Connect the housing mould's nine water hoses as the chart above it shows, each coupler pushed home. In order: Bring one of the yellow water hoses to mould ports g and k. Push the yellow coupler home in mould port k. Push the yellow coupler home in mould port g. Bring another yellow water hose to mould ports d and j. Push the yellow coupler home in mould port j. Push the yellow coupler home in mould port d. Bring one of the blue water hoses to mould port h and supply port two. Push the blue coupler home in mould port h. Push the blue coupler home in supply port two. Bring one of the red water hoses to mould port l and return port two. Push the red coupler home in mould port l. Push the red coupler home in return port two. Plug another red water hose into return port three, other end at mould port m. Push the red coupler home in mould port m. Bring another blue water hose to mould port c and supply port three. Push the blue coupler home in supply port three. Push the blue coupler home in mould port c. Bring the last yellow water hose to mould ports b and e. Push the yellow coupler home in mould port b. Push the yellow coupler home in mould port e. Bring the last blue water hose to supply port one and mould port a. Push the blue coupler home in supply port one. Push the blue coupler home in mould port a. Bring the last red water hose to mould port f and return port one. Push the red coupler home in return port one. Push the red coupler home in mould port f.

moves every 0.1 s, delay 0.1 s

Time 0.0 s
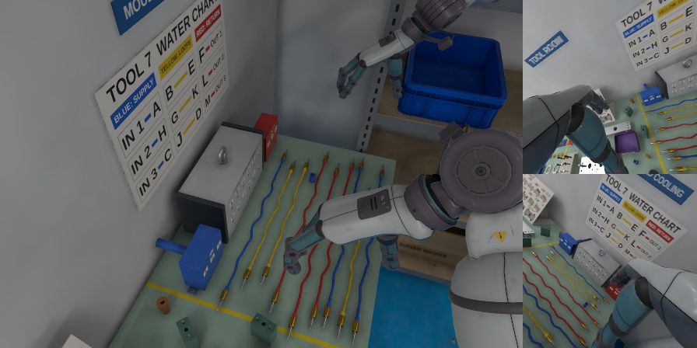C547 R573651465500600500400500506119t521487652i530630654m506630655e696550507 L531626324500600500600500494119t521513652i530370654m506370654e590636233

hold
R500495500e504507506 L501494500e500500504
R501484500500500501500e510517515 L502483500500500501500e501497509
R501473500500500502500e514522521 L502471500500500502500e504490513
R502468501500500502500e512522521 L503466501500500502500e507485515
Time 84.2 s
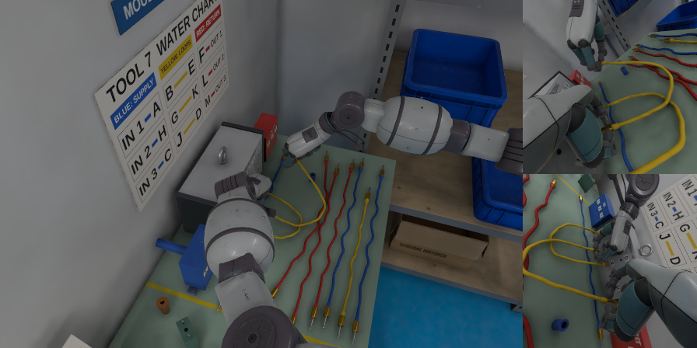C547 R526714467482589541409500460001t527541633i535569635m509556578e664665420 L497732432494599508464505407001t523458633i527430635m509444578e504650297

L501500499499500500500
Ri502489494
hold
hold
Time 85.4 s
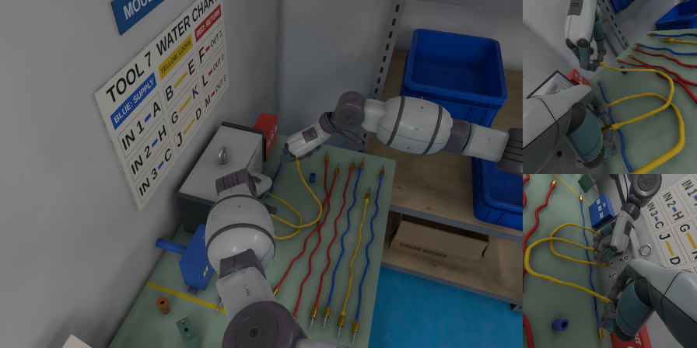C547 R526714467482589541409500460001t528542633i527570635m509556578e664665420 L498732431494600506464503407001t523458633i527430635m509444578e504649298

hold
hold
hold
hold
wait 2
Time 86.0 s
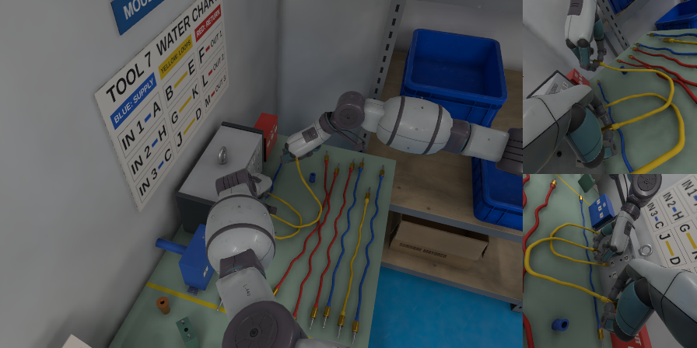C547 R526714467482589541409500460001t528542633i527570635m509556578e664665420 L498732431494600506464503407001t523458633i527430635m509444578e504649298

hold
L499499502
L497499503
Rt500514494 L497499503
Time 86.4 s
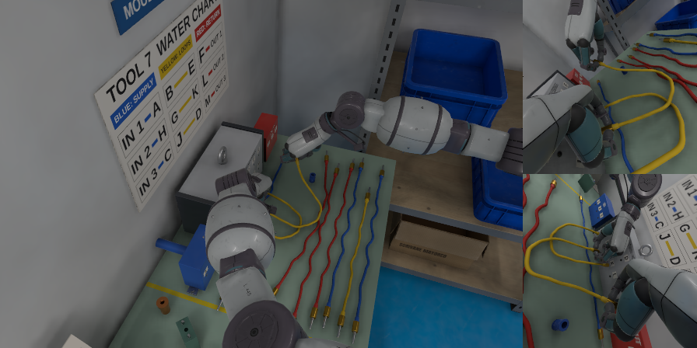C547 R526714467482589541409500460001t528542633i527570635m509556578e664665420 L497732432494600506464503407001t523458633i527430635m509444578e505649298

L497499501
L497499501
L495499501
L495499502
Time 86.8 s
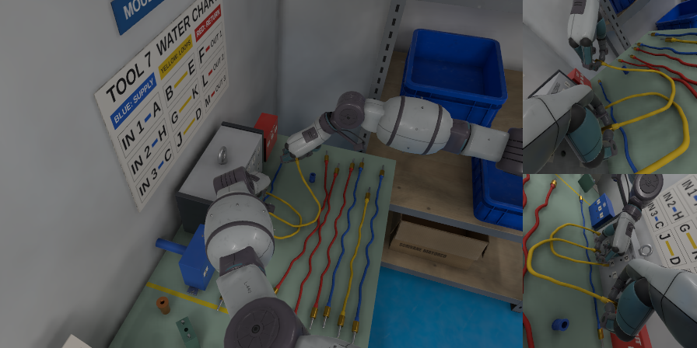C547 R526714467482589541409500460001t528542634i527570635m509556578e664665420 L496732433494600506464503407001t523458633i527430635m509444578e505649299

Ri503487492 L495500502
hold
hold
hold
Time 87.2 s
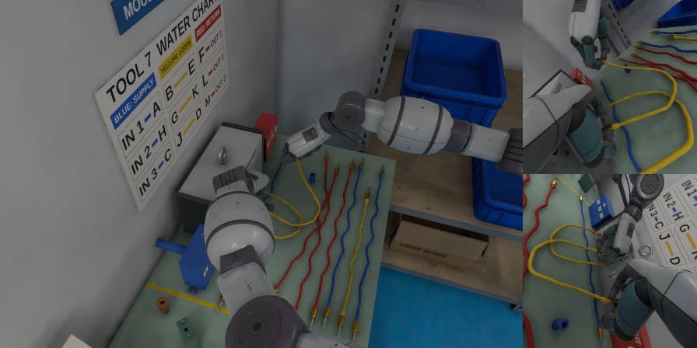C547 R526714467482589541409500460001t528542634i528570636m509556578e664665420 L495731433492599506464503407001t523458633i527430636m509444578e505648300

hold
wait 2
L497498502503498502500
L496496504506495505500t502487495i502512493e491496489
L496494504508493507500t502488495e488494486
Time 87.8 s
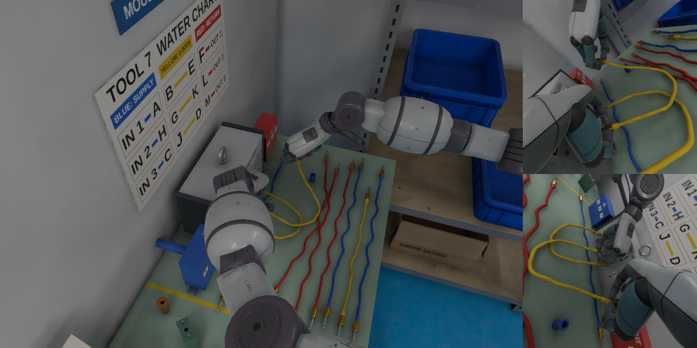C547 R526714467482589541409500460001t528542634i529570636m509556578e664665420 L495731433491599507465504406001t524458633i527430636m509444578e505648299

L495492505508493507500t501492496i502509495e490494488
L498496503506496504500t500497499i501503498e495498492
L500499501t499500500i500500499
Rt499513493i501486491 L501500500
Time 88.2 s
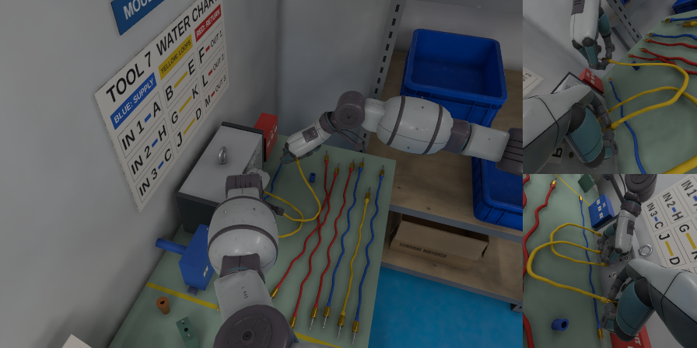C547 R526714467482589541409500460001t527542634i529570636m509556578e664665420 L493729435481597516473510404002t525459633i527429636m509444578e501646295

L503501498500501501500t500501500i500499500
L508503497500502501500t500501499i500499500
L511502496500503501500t500503499i500497500
L512502496500503501500t500506500i499492500m500501504
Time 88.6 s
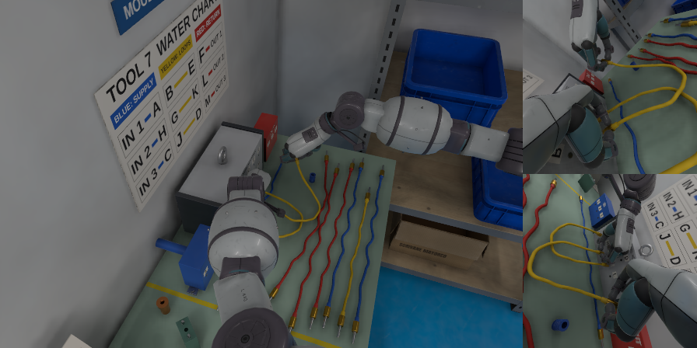C547 R526714467482589541409500460001t527542633i527570636m509556578e664665420 L494729435480597517471511405004t524460633i527428636m509444578e501646293

L510500496501503502500t500506500m500502509
L507500497t500503501i499496500m500502509
L503500498t500499500m500501509
Lt500497500m500500506
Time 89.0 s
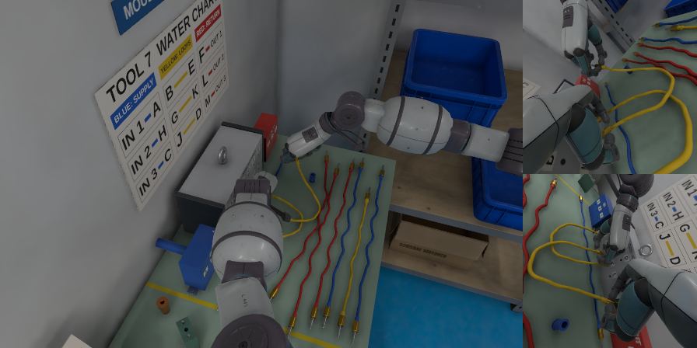C547 R526714467482589541409500460001t527542633i527570636m509556578e664665420 L498729434479596518468511406012t524466633i526421636m509446586e500647291

Lt500499500i500502500m500499505
Lt501496500i501506500
L500500501
Lt500496500i501506500
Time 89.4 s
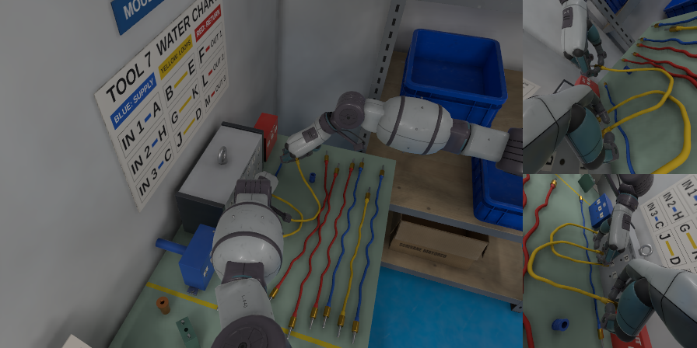C547 R526714467482589541409500460001t526542633i527570636m509556578e664665420 L499729433479596518468511406009t524463633i526423636m509445593e500647291

Lt500497500i501506500
Lt500497500i501505500
Lt500497500i501506500
Lt500496500
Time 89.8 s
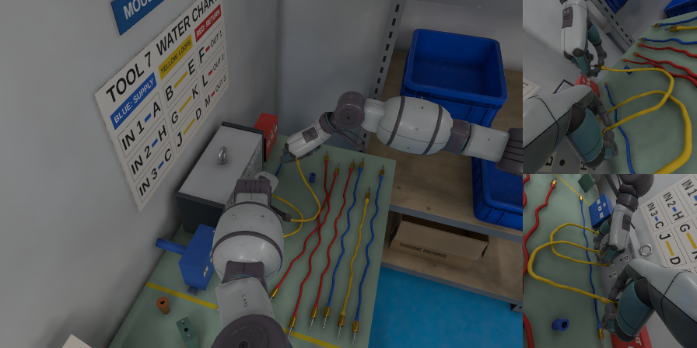C547 R526714467482589541409500460001t526542633i527570636m509556578e664665420 L499729434479596518468511406001t524459633i528431636m509445593e500647292

Lt500499499i500502498m500500499
Lt501494497i501506496m500501497
Lt501490495i502510494m500501496
Lt501489496i502511495m500501496
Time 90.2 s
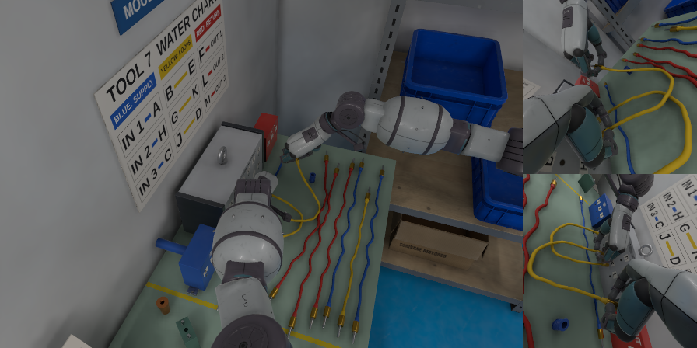C547 R526714467482589541409500460001t526542633i527570636m509556578e664665420 L499729434479596518468511406000t524458633i528433635m509445592e500647292

Lm500500496
Lt501489495m500500496
L499500500m500500496
L495500501t501488495m500500496
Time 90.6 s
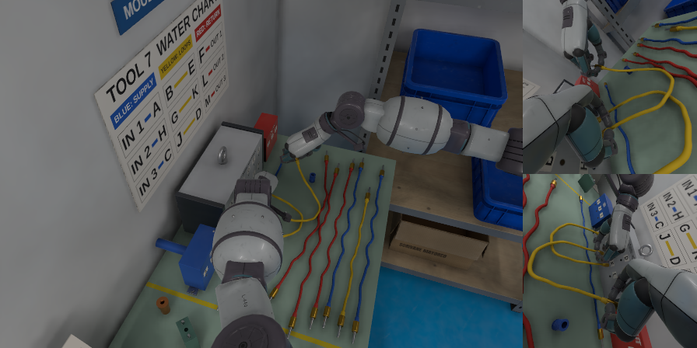C547 R526714467482589541409500460001t526542633i527570636m509556578e664665420 L498729434479596518468511406000t525458634i529434636m509446587e500647292

Rt499513494i503486491 L491501502
L487501504m500500496
L485500505
L484501504
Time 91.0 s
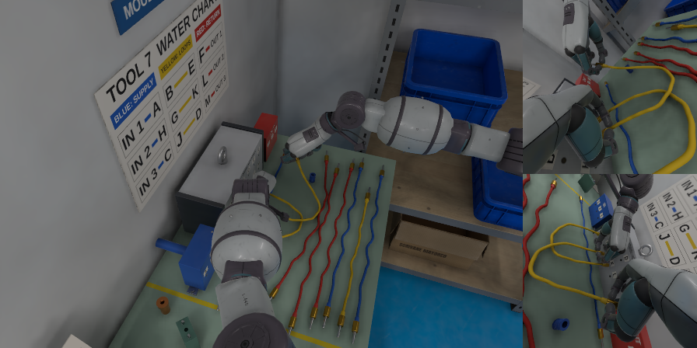C547 R527714467482589541409500460001t526542633i528570636m509556578e664665420 L497730434479596518468511406000t525457634i529434636m509446582e500647293

L482502504i501511494m500499498
L481502505
L482502504
L486502503
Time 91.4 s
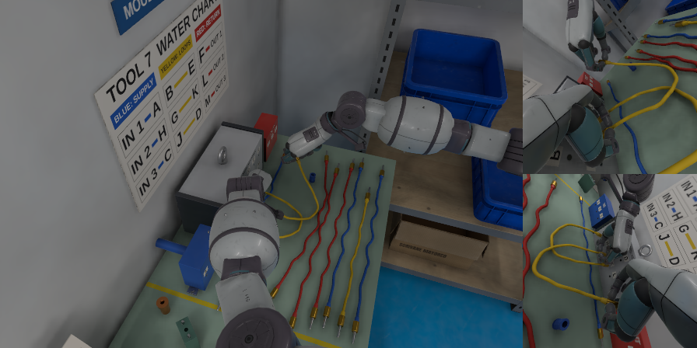C547 R527713467482589542408500460001t526542633i529570636m509556578e664665420 L494729436479596518467511406000t527457634i529434636m509445579e502647295

L487502502
hold
hold
hold
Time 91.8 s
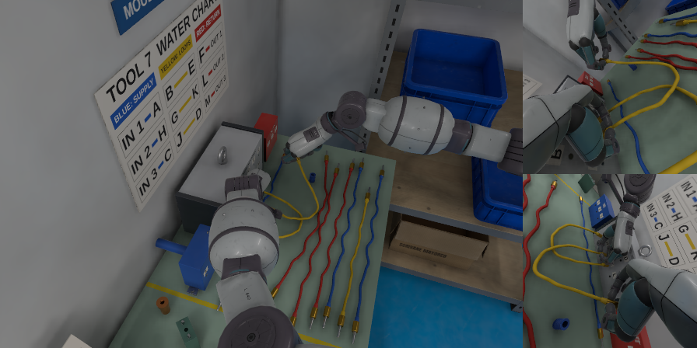C547 R527713467482589542409500460001t526542633i529570636m509556578e664665420 L493729436479596518467511406000t528457633i529434636m509445579e502647295

hold
hold
hold
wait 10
Ri502485490
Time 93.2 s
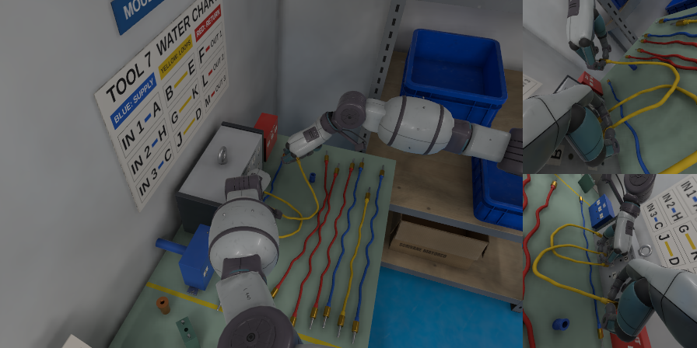C547 R527713467482589542409500460001t526542633i529570636m509556578e664665420 L493729436479596518467511406000t528457633i529434636m509445579e502647295

hold
hold
hold
hold
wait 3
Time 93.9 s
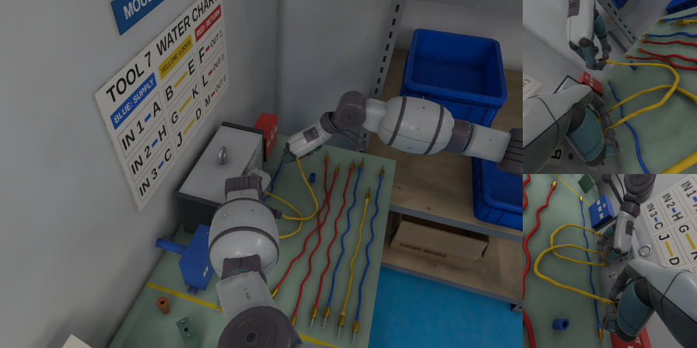C547 R527713467482589542409500460001t525542633i527570636m509556578e664665420 L493729436479596518467511406000t528457633i529434636m509445579e502647295

hold
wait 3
Re503490507
Re506479514
Re507473518
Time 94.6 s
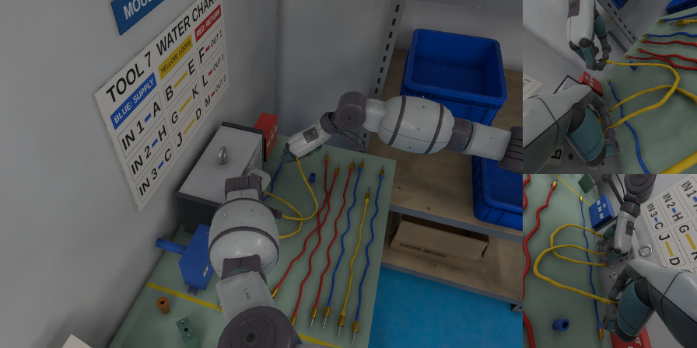C547 R527713467482589542408500460001t525542633i527570636m509556578e665664421 L493729436479596518467511406000t528457633i529434636m509445579e502647295

Re505473516
Re504473515
Re503472514
Re502473514
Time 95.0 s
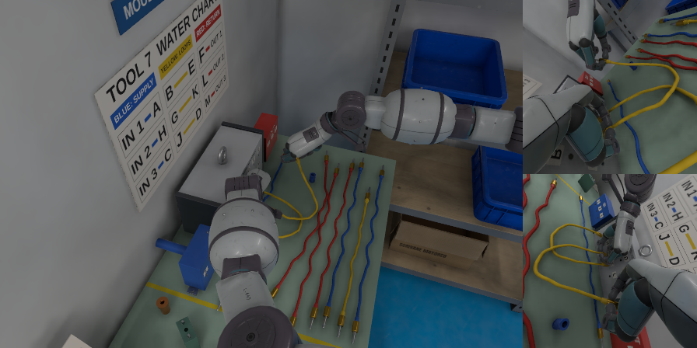C547 R527713467482589542408500460001t525542633i527570636m509556578e667653428 L493729436479596518467511406000t528457633i529434636m509445579e502647295

Re501474513
Re499475512
Re499475510
Re497475510
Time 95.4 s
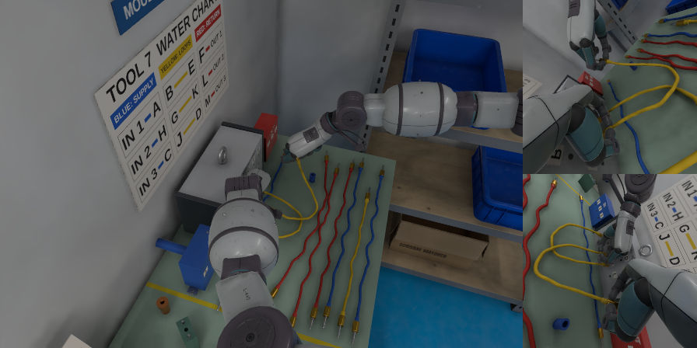C547 R527713467482589542408500460001t525542633i527570636m509556578e667643433 L493729436479596518467511406000t528457633i529434636m509445579e502647295

Re497475509
Re496476509
Re495476508
Re494476507
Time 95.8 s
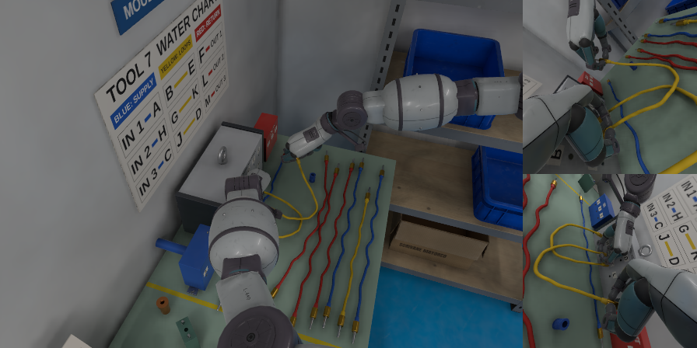C547 R527713467482589542408500460001t525542633i527570636m509556578e665633437 L493729436479596518467511406000t528457633i529434636m509445579e502647295

Re494477506
hold
hold
Rt499512495i503485489
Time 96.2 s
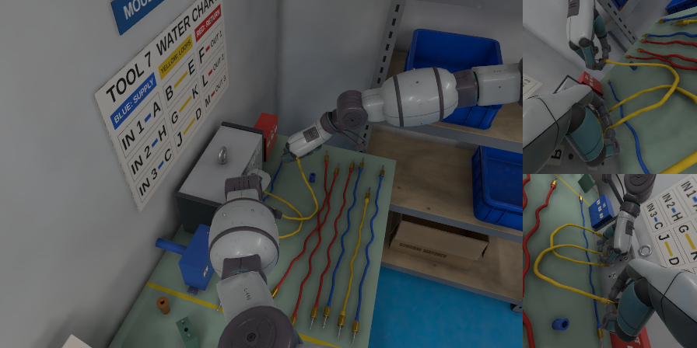C547 R527713467482589542408500460001t525542633i527570636m509556578e663625439 L493729436479596518467511406000t528457633i529434636m509445579e502647295

hold
hold
hold
Rt502513494i499486490
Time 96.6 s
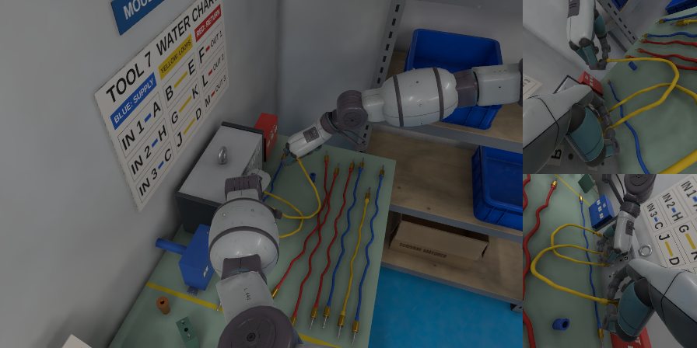C547 R527713467482589542409500460001t523541634i532569635m509556578e663625439 L493729436479596518467511406000t528457633i529434636m509445579e502647295

hold
L490502500
L495502499e497496499
L499502497e496496498
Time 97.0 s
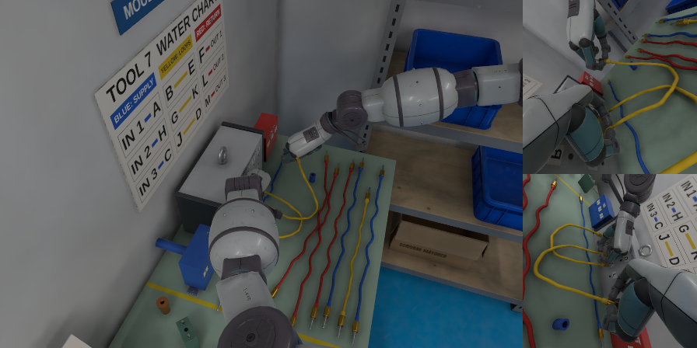C547 R527713467482589541409500460001t523541633i527570635m509556578e663625439 L493729436479596519467511406000t528457633i529433636m509445579e502647295

L503502496m500499499e496499496
L503502496t498492496i500507495m500500502
L502502498t498500498i499497498m500500507
Lt499507500i498488499m500501509
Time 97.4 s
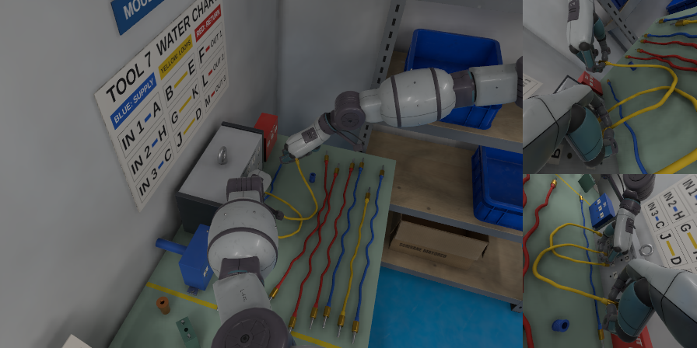C547 R526714467482589541409500460001t523541633i527570635m509556578e663625439 L494730435479596518468511406000t525456633i527432636m509445580e501646294

Lt499509501i498487500m500500507
Lt500509501i499488500m500500507
Lt500504500i499491501m500500506
Lt500501500i499493501
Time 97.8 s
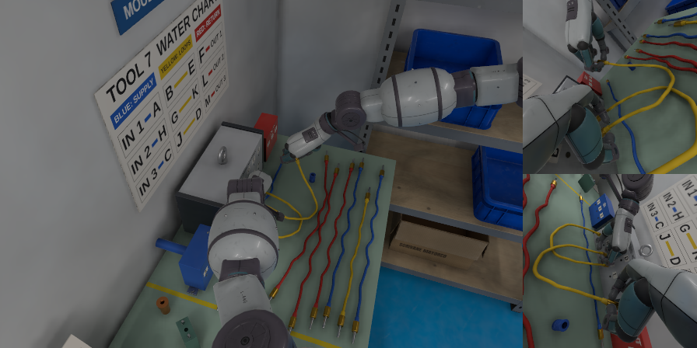C547 R526714467482589541409500460001t523541633i527570635m509556578e663625439 L494730435479596519468511406012t524465633i526421634m509445590e500646293

L500501501499500500500t500499500i499495501
R500500501 L501500501
L501499502
L503492500498498501500
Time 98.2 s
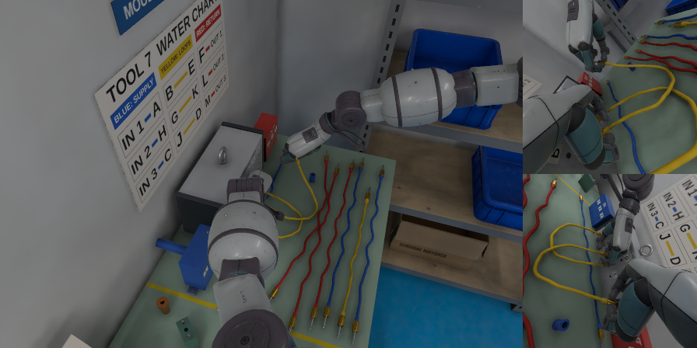C547 R526714467482589541409500460001t523541633i527570635m509556578e663625439 L495730435479596518468511406014t524465633i525416635m509445593e500646293

L506481498497496503500i500500501
R499498499500499500500 L511468495495493505500i500502500
R497498496499497500500 L515461492494490506500i500504500
R493497492497493498500 L514466485494487506500
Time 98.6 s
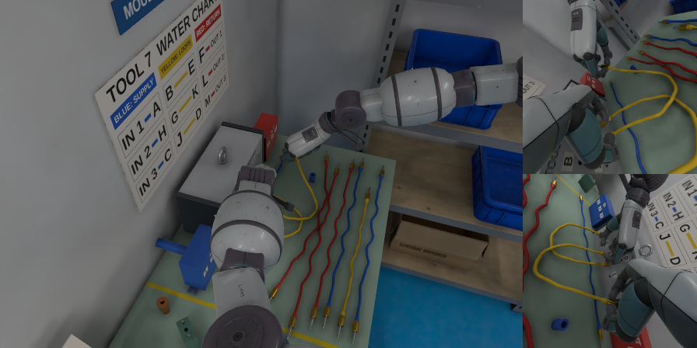C547 R526714467482589541409500459001t523541633i527570635m509556578e663625439 L498721433474596512474505404014t524465633i525416636m509445593e498642293

R488495487496488496500 L510475480496485504500i500502500
R484493483495485495500t503513495e478499500 L506483477498484503500
R483493480494484494500 L503484477499483503500
R484491481493484494500 L502486475499483503500e494499488
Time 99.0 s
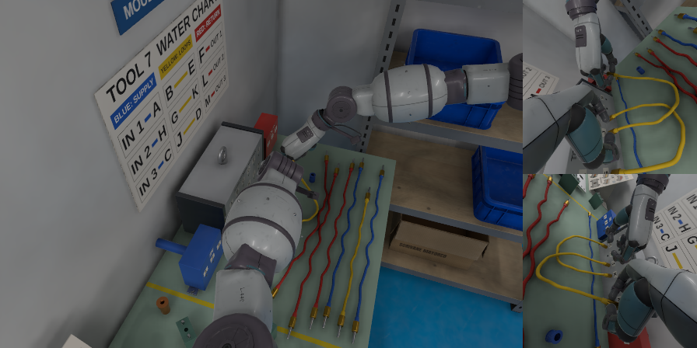C547 R522712461480592533417502444001t524541633i527570635m509556578e658625439 L501711425467594502494500400012t524465633i526418636m509445593e494639288

R485493480493484495500 L503488474499484502500e494499489
R486493481493484495500 L502489474499484503500
R485492482493484494500 L502488475499484503500
R484492482493484494500 L502489475498483502500
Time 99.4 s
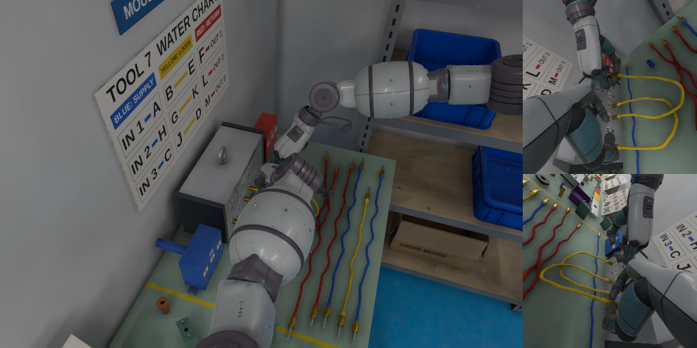C547 R515709451481597518435501424001t524541633i527570635m509556578e644627437 L502705413464593493520500402012t524465633i526418636m509445593e492639282

R483494481494484494500 L501489474498483502500
R483498483494485493500 L502491476498485502500
R482502485493486492500e450501487 L502493479499487503500
R482509490493490491500e446503483 L502499484499489502500
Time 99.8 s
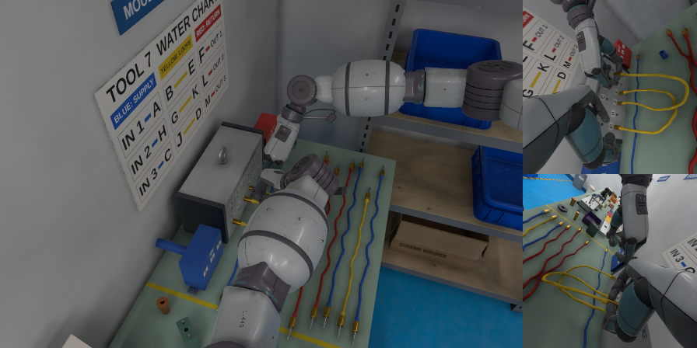C547 R509707445486599507450499413001t524541633i527570635m509556578e632628434 L502701404465592485538500408012t524465633i526419636m509445593e491640280

R483515496493494491500e445505478 L501505490498493501500
R485517501495497491500e449506476 L500507495498496501500
R489517503496498492500e454505477 L500508498
R494513502e470504484 L501508498
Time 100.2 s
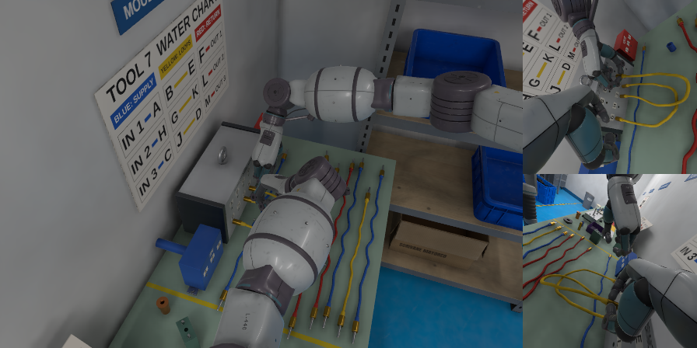C547 R503714442498600496459495409001t524541633i527570635m509556578e607631424 L503703400464591481547500412012t524465633i526418636m509445593e492642280

hold
hold
hold
hold
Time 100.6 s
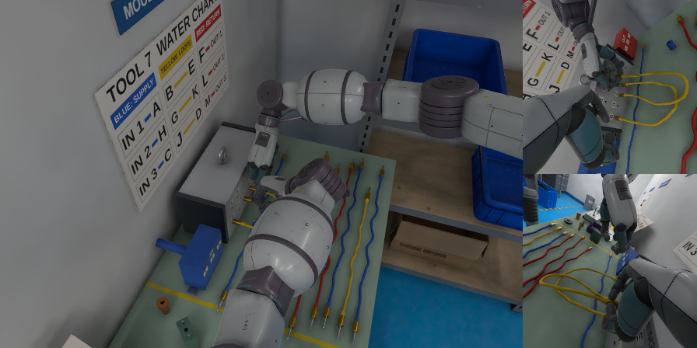C547 R503715443499600496459496409001t524541633i527570635m509556578e604631422 L503703400464591481547500412012t524465633i526418636m509445593e492642280

hold
hold
R499500500 L499499500
hold
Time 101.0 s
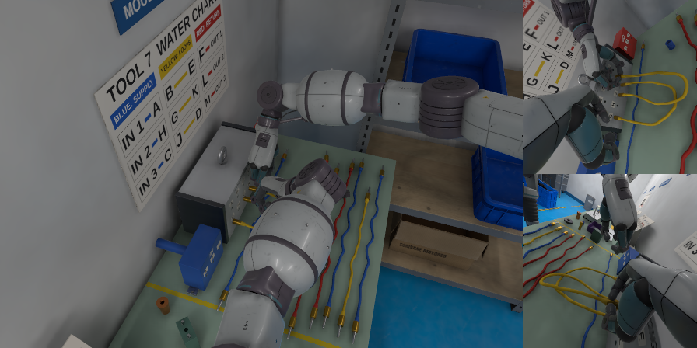C547 R503715443500600496458496409001t524541633i527570635m509556578e604631422 L503704400464591481547500412012t524465633i526418636m509445593e492642280

hold
R500499501
hold
hold
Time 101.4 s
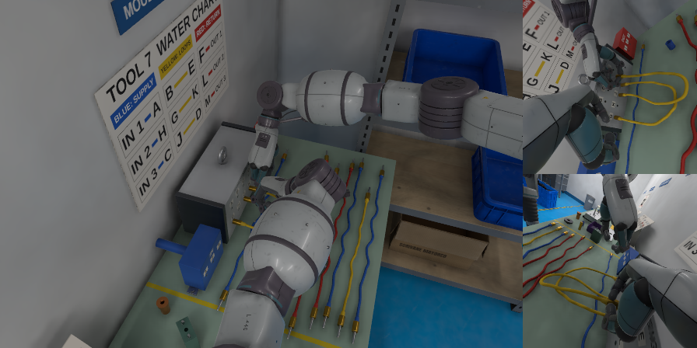C547 R503715443500600496458496409001t524541633i527570635m509556578e603631422 L503704400464591481547500412012t524465633i526418636m509445593e492642280

R497503497
R495505496
R495505496
R496501499
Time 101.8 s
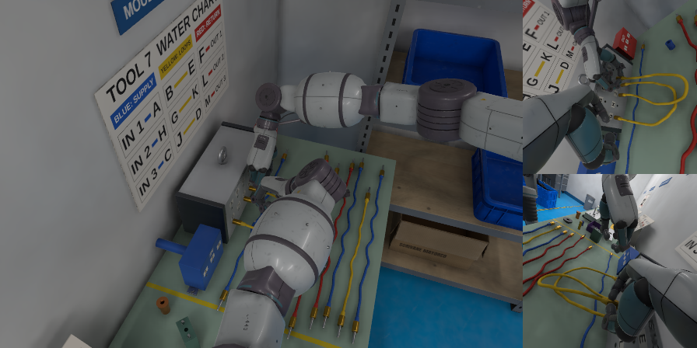C547 R501716442500600496458496409001t524541633i527570635m509556578e602632421 L503704400464591481547500412012t524465633i526418636m509445593e492642280

R497499501
R496499502
R496500502
R496500501
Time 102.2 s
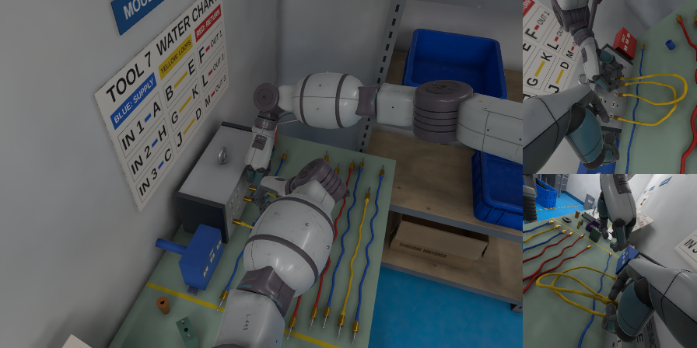C547 R500716442499600496458496409001t524541633i527570635m509556578e600632420 L503704400464591481547500412012t524465633i526418636m509445593e492642280

R498500501
hold
hold
hold
hold
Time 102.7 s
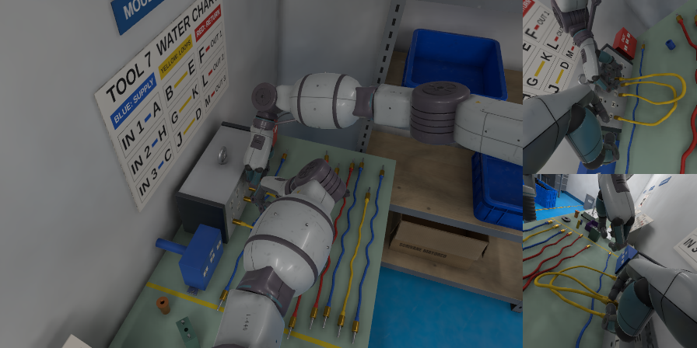C547 R499716443500600496458496409001t524541633i527570635m509556578e598632418 L503704400464591481547500412012t524465633i526418636m509445593e492642280

hold
R501501499
hold
R501501499
hold
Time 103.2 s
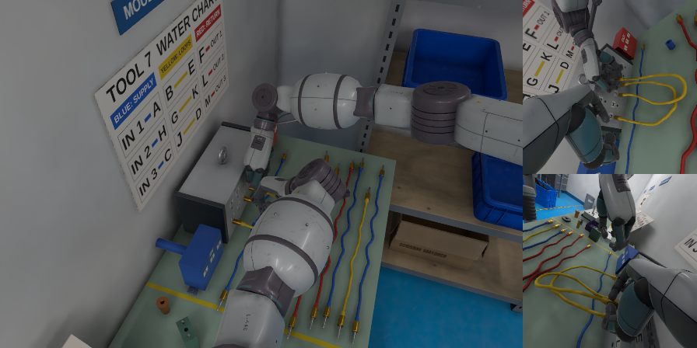C547 R499717442500600496458496409001t524541633i527570635m509556578e599632419 L503704400464591481547500412012t524465633i526418636m509445593e492642280

hold
R498498502503499504500t502512496
R497496503506497508500t502511497i503487491
R498494505507496511500t501510497
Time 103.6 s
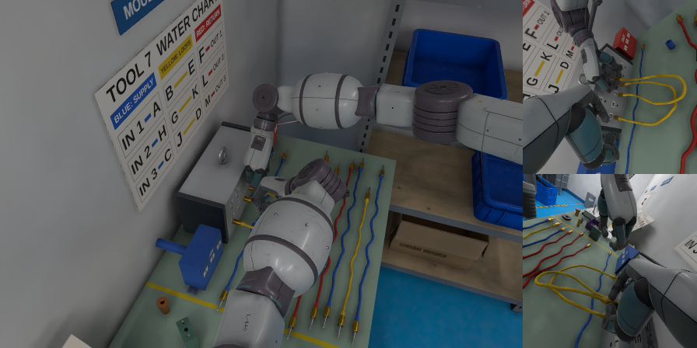C547 R499717443497600499459498409001t525541633i528570635m509556578e600632420 L502704400464591481547500412012t524465633i526419636m509445593e492642280

R499494504507496511500t501507498i501491494
R500496501504498508500t500503499i499496498
R500498499502499504500t500500499i498501500
R501499499500499502500t500500499i499501500
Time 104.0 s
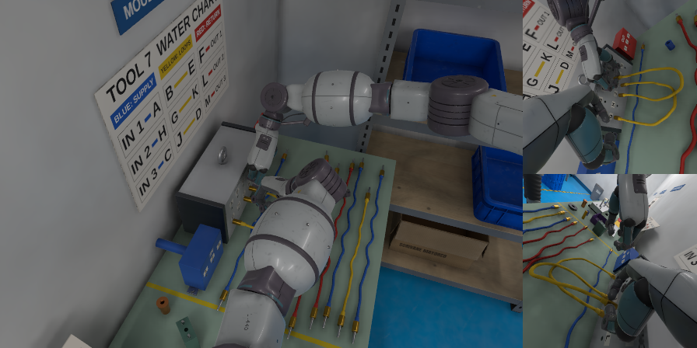C547 R498715444484599506463500407002t525540635i529570635m509556578e610632425 L503704400464591481547500412012t524465633i526419636m509445593e492642280

R502501498500499502500t500499499i499502500
R506502498501499503500i499502500
R509502497502498504500t500497499i499504500
R512501498502497505500t500495499i499507500m500499504
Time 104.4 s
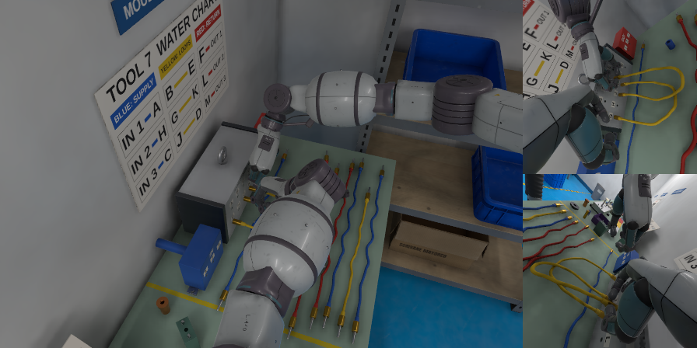C547 R500715444480598508465500406005t525538633i528572635m509556578e616633428 L502704400464591481547500412012t524465633i526419636m509445593e492642279

R510501498501497505500t500495500i499507500m500498508e519500507
R507500499t500497500m500499510
Rt500501500i499502500m500499509
R500500500500500500500t500503500m500500506
